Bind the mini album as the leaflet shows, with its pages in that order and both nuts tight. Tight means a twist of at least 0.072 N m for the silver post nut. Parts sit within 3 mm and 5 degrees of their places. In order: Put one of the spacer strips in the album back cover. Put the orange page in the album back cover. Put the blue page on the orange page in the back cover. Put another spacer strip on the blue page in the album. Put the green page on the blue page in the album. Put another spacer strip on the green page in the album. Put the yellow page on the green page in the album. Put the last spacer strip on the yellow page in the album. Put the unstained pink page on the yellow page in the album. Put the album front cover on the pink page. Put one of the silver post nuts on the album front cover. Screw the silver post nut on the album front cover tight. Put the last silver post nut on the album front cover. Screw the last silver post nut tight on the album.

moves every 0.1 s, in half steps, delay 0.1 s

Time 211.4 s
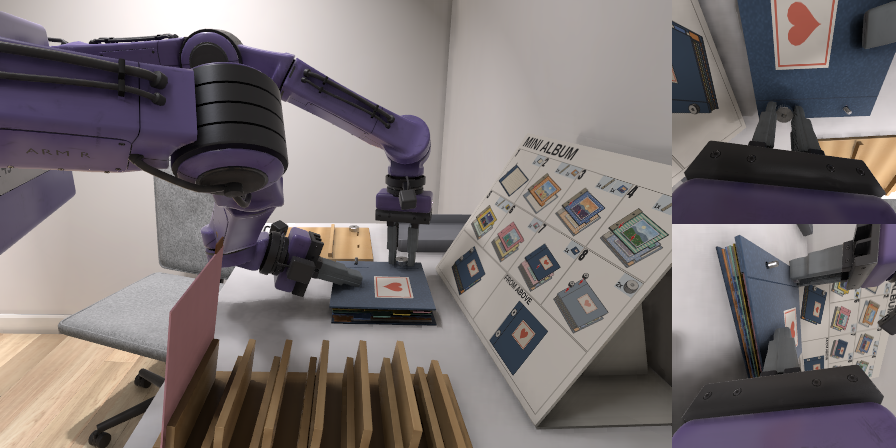C517 R508576421591539516538408508000e477509346 L531579440503600498405504531024e453490436

L497502500499538502500
L497502500499540502500
L498500499500540500500
L497500500500540500500
L497500500500540500500
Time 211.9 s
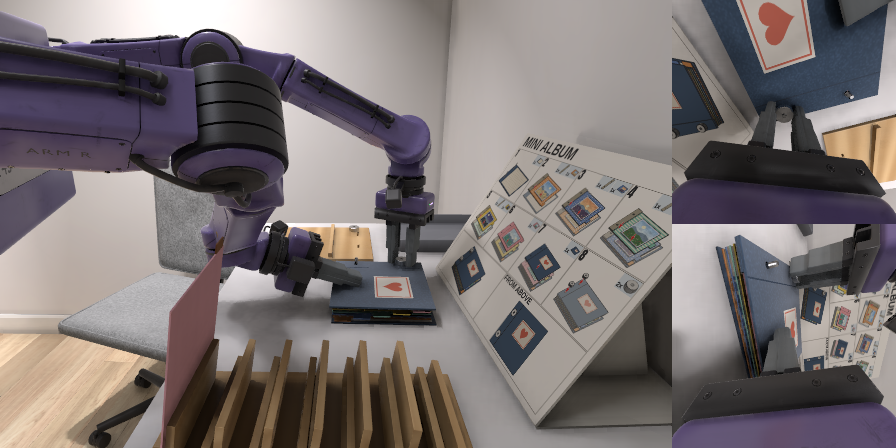C517 R508576421591539516538408508000e477509346 L531579440503600497417504556025e453490437

L499500502502540501500
L500500500502538501500
L500500500500538500500
L500500500500534500500
L499500502500530500500
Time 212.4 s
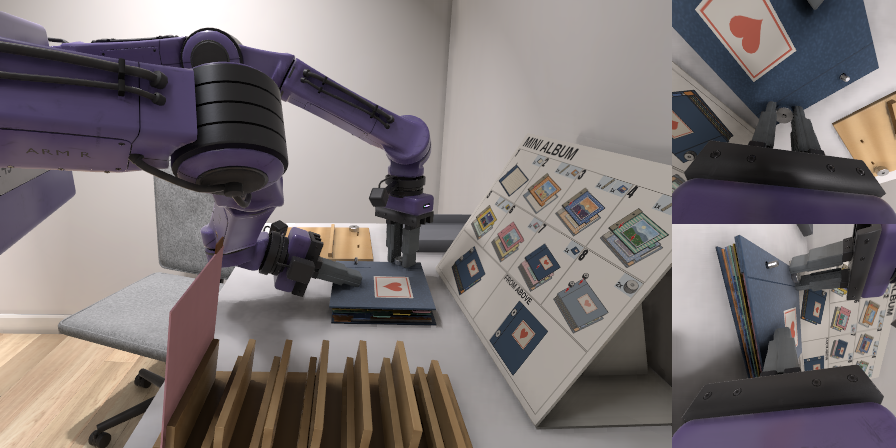C517 R508576421591539516538408508000e477509346 L530579440502600497436503577024e453490438

L499500502499520502500
hold
hold
hold
L500500500500504500492
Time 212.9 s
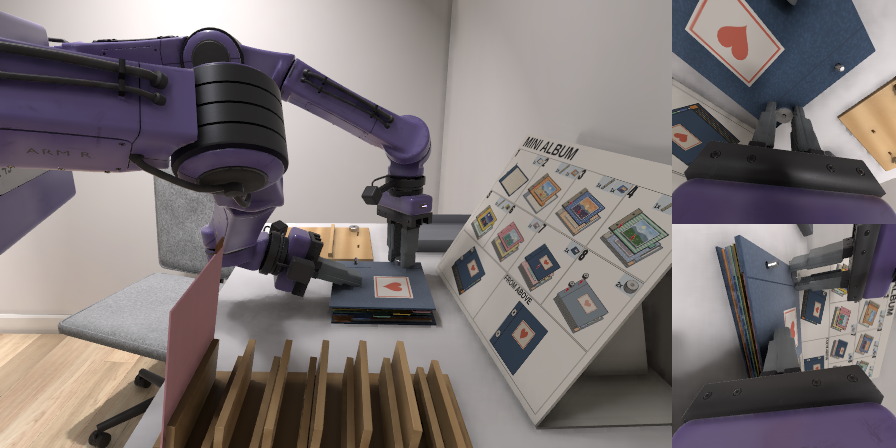C517 R508576421591539516538408508000e477509346 L530579439501600496445504584024e453490438

L500500500500510500500
L500500500500516500500
L500500500500522500500
L500500500500524500500
L499500502500526500500
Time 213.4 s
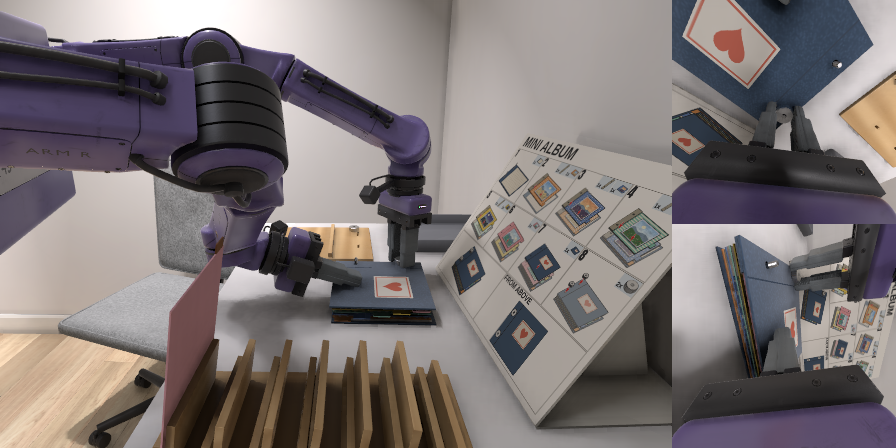C517 R508576421591539516538408508000e477509346 L530579440501600496453504588024e453490439

L500500503500526500500
L502500501500526500500
L500500500500524500500
L500500500500520500500
L500500500500514500500
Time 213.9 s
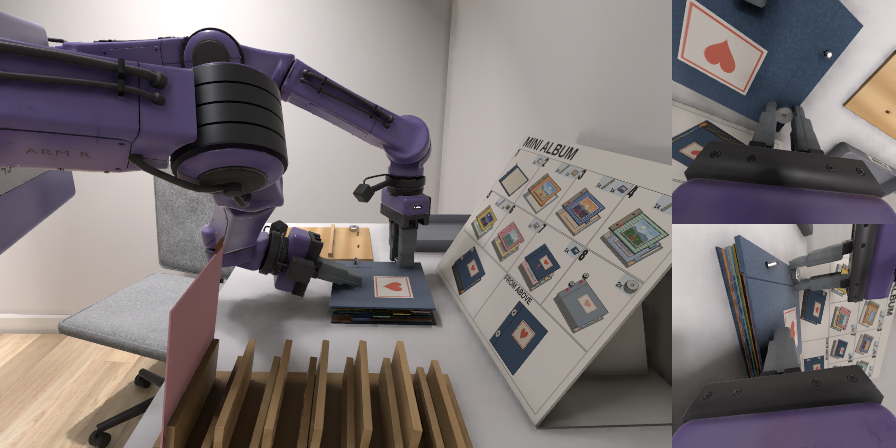C517 R508576421591539516538408508000e477509346 L529579440500600496470504595024e453490439

hold
hold
hold
L500500500500504500500
L500500500500508500500
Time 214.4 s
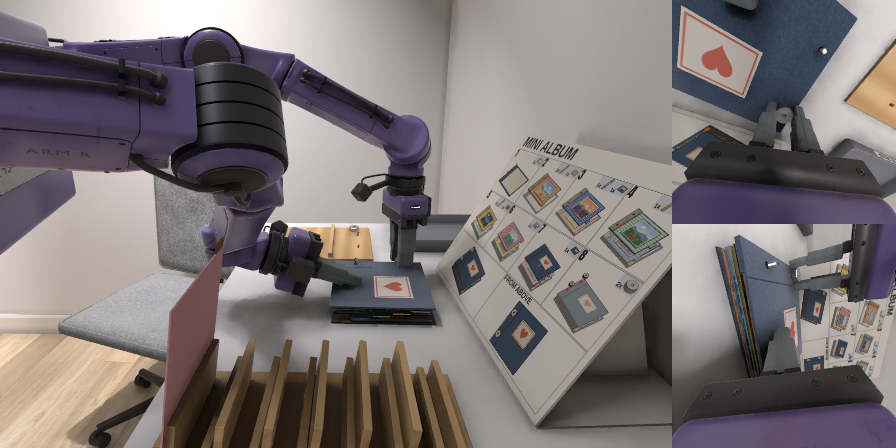C517 R508576421591539516538408508000e477509346 L529579440500600496474504596024e453490439

L500500500500512500500
L500500500500512500500
hold
L500500500500506500500
hold
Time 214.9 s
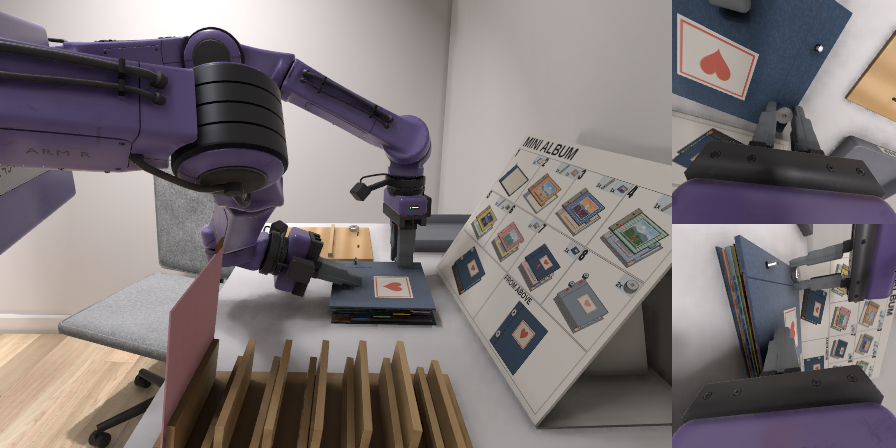C517 R508576421591539516538408508000e477509346 L529579440500600496480504598024e453490439

hold
hold
L500500500500500500505
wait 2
L500500500500502500500
L500500500500506500500
L500500500500508500500
L500500500500510500500
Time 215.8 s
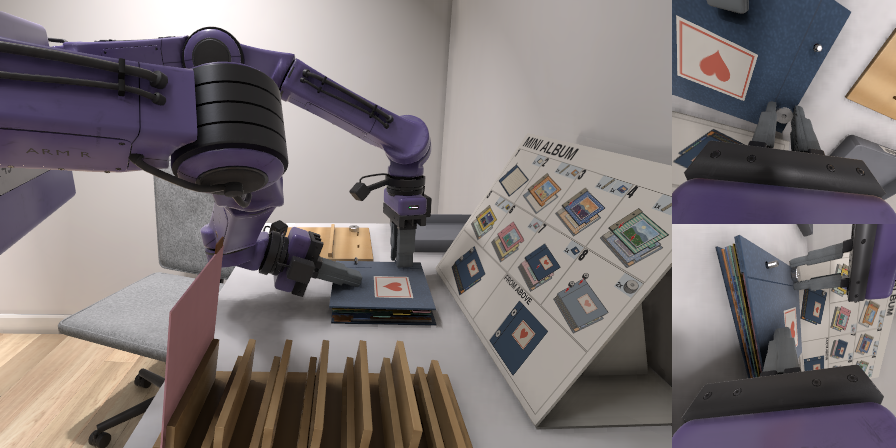C517 R508576421591539516538408508000e477509346 L529579440500600496482504598024e453490439

L500500500500510500500
L502500501500508500500
hold
hold
hold
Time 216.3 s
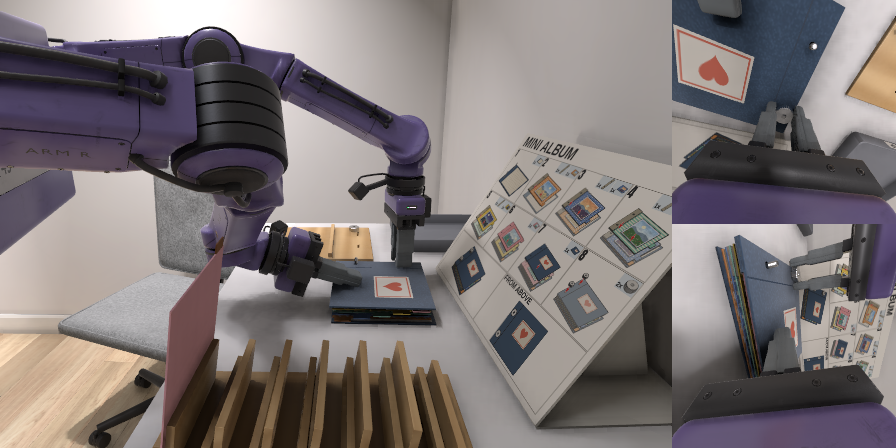C517 R508576421591539516538408508000e477509346 L529579440499600496487504599024e453490440

L502500501500504500492
L502500501500508500500
L502500501500516500500
L500500500500522500500
L500500500500526500500
L500502500500528500500
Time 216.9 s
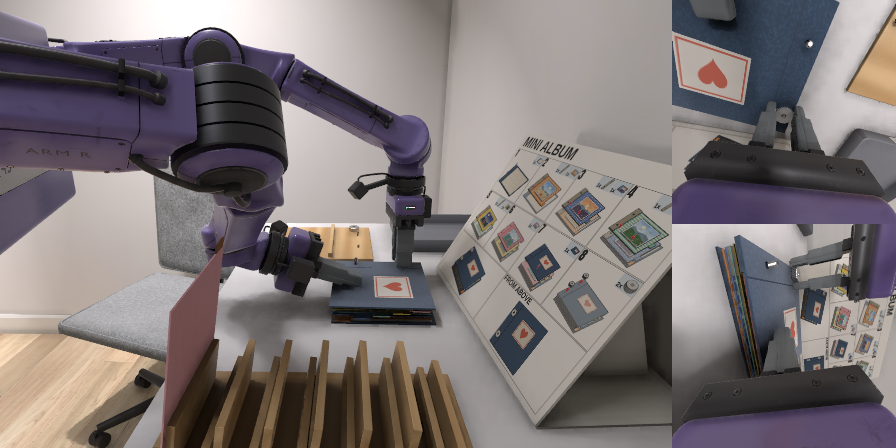C517 R508576421591539516538408508000e477509346 L529579440499600496496504600024e453490440

L500500500500528500500
L500500500500528500500
L500500500500524500500
L500500500500520500500
hold
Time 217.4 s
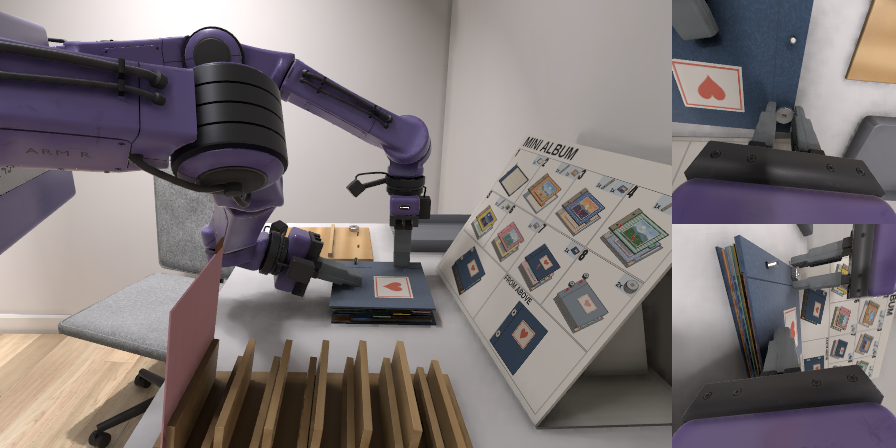C517 R508576421591539516538408508000e477509346 L529579440498600496515504599024e453490441

hold
hold
L501500498500500500515
L501500498500500500512
hold
